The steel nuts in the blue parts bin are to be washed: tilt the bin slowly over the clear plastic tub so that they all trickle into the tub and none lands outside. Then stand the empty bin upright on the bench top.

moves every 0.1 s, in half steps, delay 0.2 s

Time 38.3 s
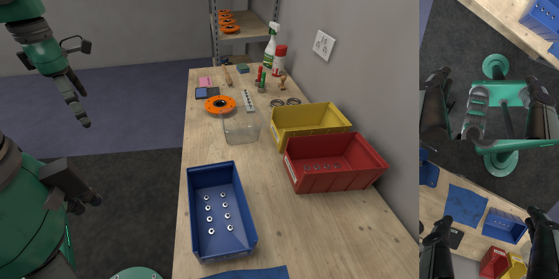C544 R463558268501600498446502584126t500425646i512574647m488574647e408490235 L419559346499600501553502415126t500575645i512426647m488426647e361491321

hold
R502500504t500506500i500494500m500494500
R506502513t500512500i500489500m500489500
R512506526500502500500t500511500i500489500m500489500
R518510538498504499500t500509499i500490499m500490499
R522514550498504499500t500507500i500489500m500489500
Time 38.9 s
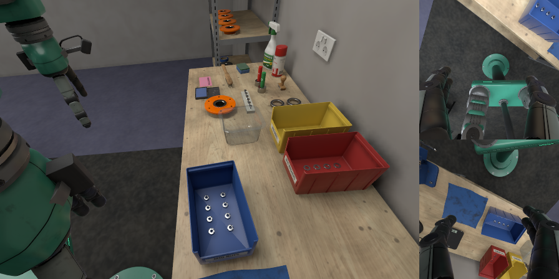C544 R464559271501600498447502585110t500436646i512563647m488563647e410490237 L419559346499600501553502415126t500575645i512426647m488426647e361491321

R527518562498506499500t500506500i500489500m500489500
R531522574498506499500t500506500i500488500m500488500
R534526584498508499500t500506500i500489500m500489500
R535528589499508497500t500507500i500489500m500489500
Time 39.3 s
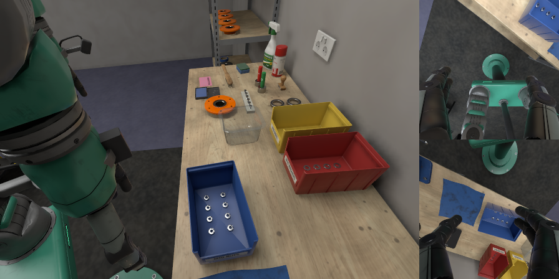C544 R469562283501600496450504587089t500444646i512550647m488550647e416492248 L418559346499600501553502415126t500575645i512426647m488426647e361491320

R535532594499510497500t500508500i500490500m500490500
R535536594499510497500t500509500i500495500m500495500
R536540592499510497500t500509500i500496500m500496500
R538544589499510497500t500509500
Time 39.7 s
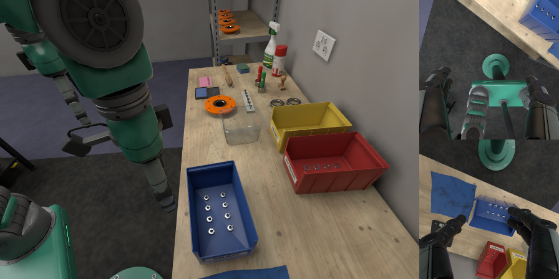C544 R476568302502600494456507590068t500453646i512539647m488539647e426498264 L418559346499600501553502415126t500575645i512426647m488426647e361491320

R537544586499512497500t500501500i500495500m500495500
R537544583499512497500t500513498i500487498m500487498
R533546578499512497500t500501500i500499500m500499500
R528546571499512497500t500502500i500503500m500503500
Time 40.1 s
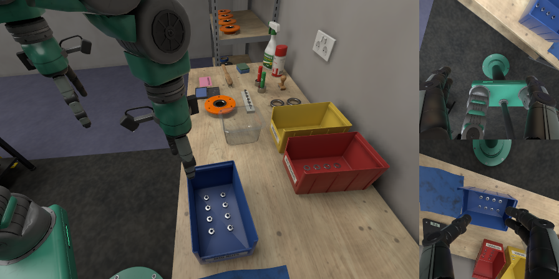C544 R484577320502600491464509593054t500461646i512533646m488533646e437506279 L418559346499600501553502415126t500575645i512426647m488426647e361491320

R527548562498512499500
R524548551498510499500
R521546545499510497500
R515544536498510496500i500501500m500501500
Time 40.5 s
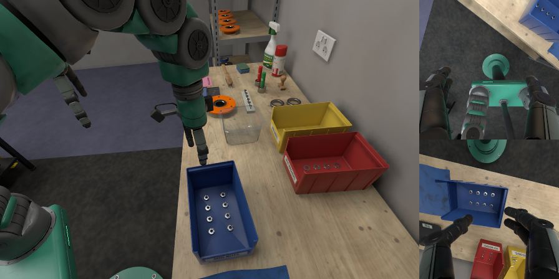C544 R489588334502599488472512595055t500463646i512535646m488535646e446515291 L418559346499600501553502415126t500575645i512426647m488426647e361491320

R509544530498510496500
R508542524498510499500
R507540519498510499500
R507536512498508499500
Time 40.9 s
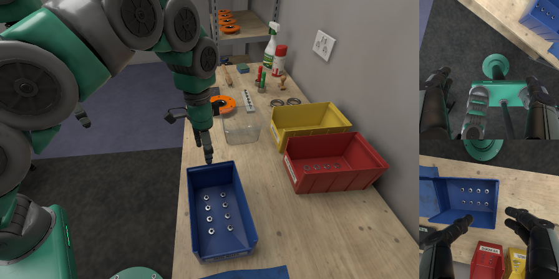C544 R492597340502599486479514597055t500463646i512536646m488536646e450522298 L419559346499600501553502415126t500575645i512426647m488426647e361491321

R505532508499506497500
R502528504499506497500
R500522500500506500500
R501516498500504500500
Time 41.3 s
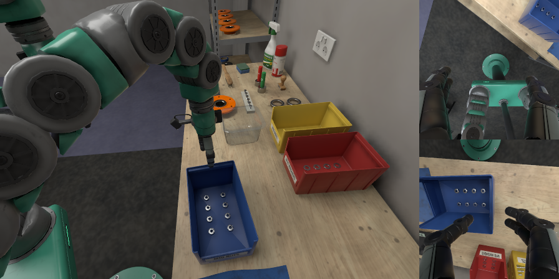C544 R492603341503599485484516597055t500463646i512536646m488536646e451526301 L418559346499600501553502415126t500575645i512426647m488426647e361491321

R500510500
R499506502
R499502502500500500500
R502500501
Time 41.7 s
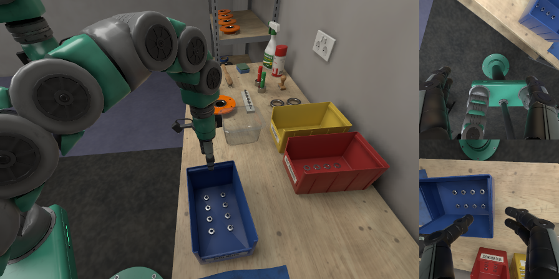C544 R492606341503599485485516598055t500463646i512536646m488536646e451527301 L418559346499600501553502415126t500575645i512426647m488426647e361491321

hold
hold
hold
R500504500
R500508500
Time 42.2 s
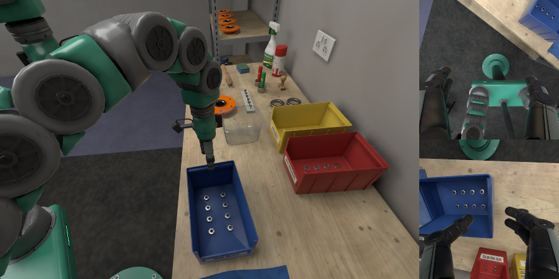C544 R493606341503599484485516598055t500463646i512536646m488536646e451527301 L418559346499600501553502415126t500575645i512426647m488426647e361491321

R500512500
R500514500
R500518500498500499500
R500522500
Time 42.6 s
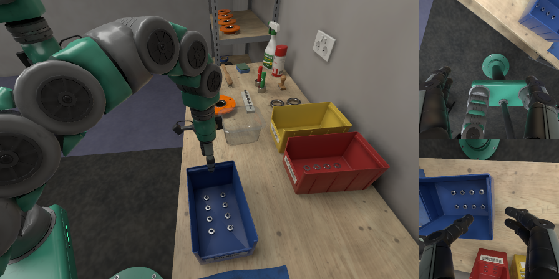C544 R493608341503599484485516598055t500463646i512536646m488536646e451528302 L418559346499600501553502415126t500575645i512426647m488426647e361491321

R500528500
R498532499
R500534500
R500534500498500499500
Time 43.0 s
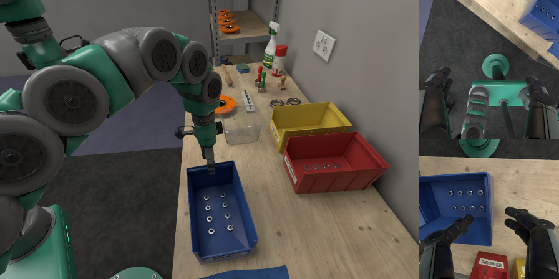C544 R493614341503599484485517598055t500463646i512536646m488536646e451530303 L418559346499600501553502415126t500575645i512426647m488426647e361491321

R500534500t500501500
R500532500t500503500i500498500m500498500
R500532500t500509498i500493499m500493499
R500534500497500501500t500504500i500496500m500496500
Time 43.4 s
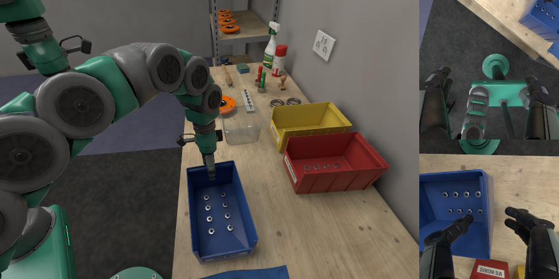C544 R493621341503598483486518597054t500464646i512536646m488536646e451533305 L418559346499600501553502415126t500575645i512426647m488426647e361491321

R500536500t500510498i500492499m500492499
R500534500t500501501i500499501m500499501
R498532499t500504500i500496500m500496500
R498528499t500512497i500490498m500490498
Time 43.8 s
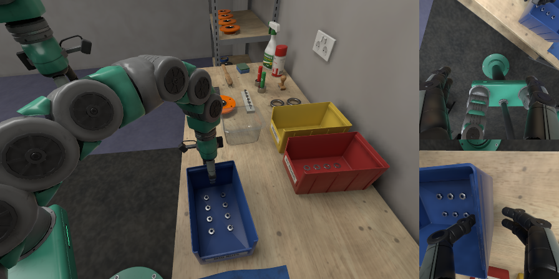C544 R493629341503598481486519597040t500472645i512529646m488529646e451536307 L418559346499600501553502415126t500575645i512426647m488426647e361491321

R498524499t500501500i500499500m500499500
R499520502t500508498i500493499m500493499
R501518503t500497502i500500501m500500501
R501514503t500500501
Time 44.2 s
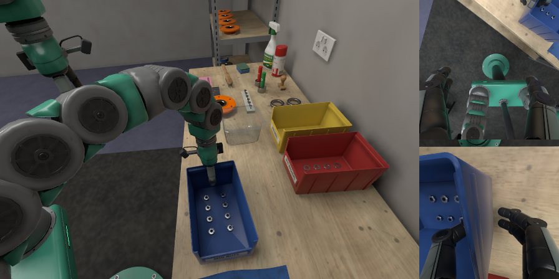C544 R492633341503598481486519597029t500478644i512524646m488524646e452539308 L418559346499600501553502415126t500575645i512426647m488426647e361491321

R500510500498500499500t500510497i500492498m500492498
Rt500501500i500499500m500499500
Rt500509497i500492498m500492498
Rt500494503i500502502m500502502
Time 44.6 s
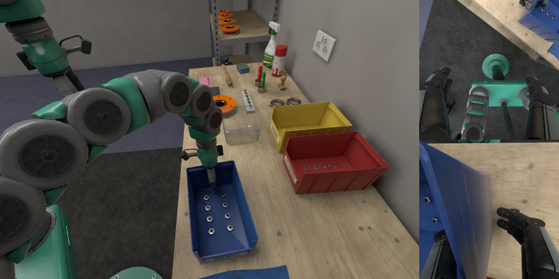C544 R492635341503598481486520597018t500484643i512519645m488519645e452540309 L418559346499600501553502415126t500575645i512426647m488426647e361491321

hold
Rt500495502
R500502500t500504500i500496500m500496500
R500504500t500505500i500495500m500495500
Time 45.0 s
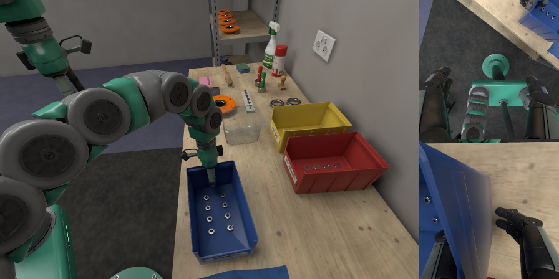C544 R492635341503598481486520597024t500479645i512520647m488520647e452540309 L418559346499600501553502415126t500575645i512426647m488426647e361491321

R500504500t500505500i500495500m500495500
Rt500504500i500495500m500495500
Rt500505500i500495500m500495500
Rt500505500i500495500m500495500
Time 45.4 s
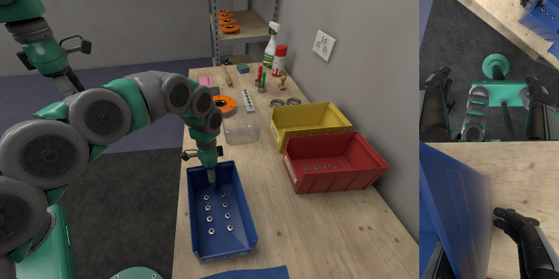C544 R492636341503598481486520597011t500486645i512514647m488514647e452540309 L418559346499600501553502415126t500575645i512426647m488426647e361491321

Rt500505500i500495500m500495500
Rt500505500i500495500m500495500
Rt500500501i500494500m500494500
R500498500t500501499i500499499m500499499
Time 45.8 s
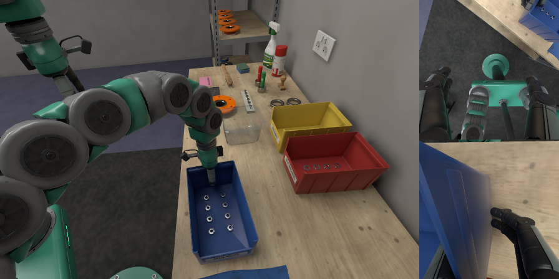C544 R492636341503598481486520597002t500490646i512509647m488509647e452540309 L418559346499600501553502415126t500575645i512426647m488426647e361491321

R500496500t500514493i500490495m500490495
R500490500t500527484i500481489m500481489
R500482500t500532478i500476486m500476486
R502474501t500530479
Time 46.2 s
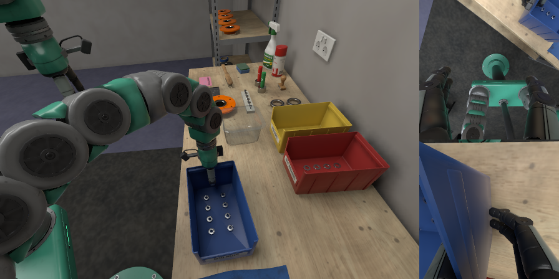C544 R492635341503598481486520597000t500492645i512507646m488507646e452540308 L419559346499600501553502415126t500575645i512426647m488426647e361491321

R502468501i500476487m500476487
R501464503
R501458503
R502456501
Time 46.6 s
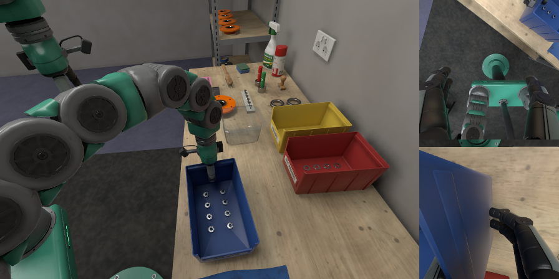C544 R493629341503598482486519597000t500493645i512507646m488507646e451537307 L418559346499600501553502415126t500575645i512426647m488426647e361491321

R500456500
R501454503
R501452506
R502454504
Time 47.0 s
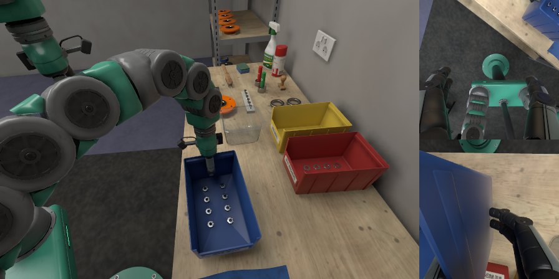C544 R493619342503598482486518597000t500493645i512507646m488507646e451533305 L418559346499600501553502415126t500575645i512426647m488426647e361491321

R501456506
R503460507
R502462508
R503464507
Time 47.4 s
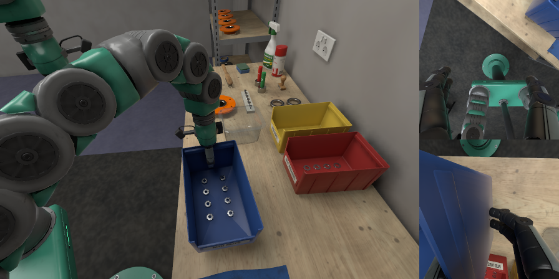C544 R493611343503598482485518597000t500493645i512507646m488507646e452530304 L418559346499600501553502415126t500575645i512426647m488426647e361491321

R501468506
R501470506
R502474508
R503478507
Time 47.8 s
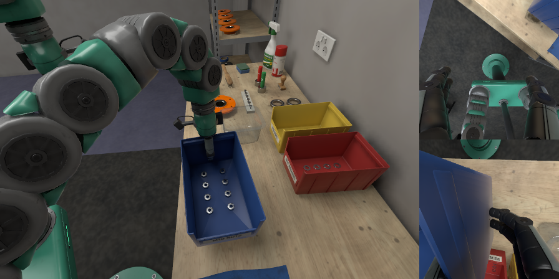C544 R493605344503598482486518597000t500493645i512507646m488507646e453530304 L418559346499600501553502415126t500575645i512426647m488426647e361491321

R503482507
R501486506
R501492503
R500496500
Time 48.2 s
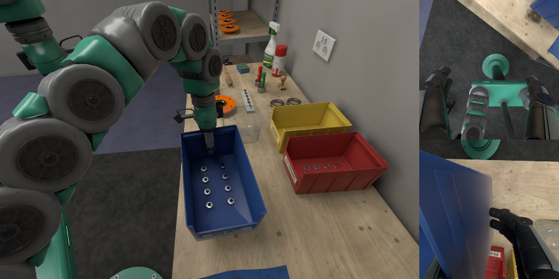C544 R494601346503598482486518597000t500493645i512507646m488507646e455530305 L418559346499600501553502415126t500575645i512426647m488426647e361491321

hold
hold
R500498500496500500500
R501496503
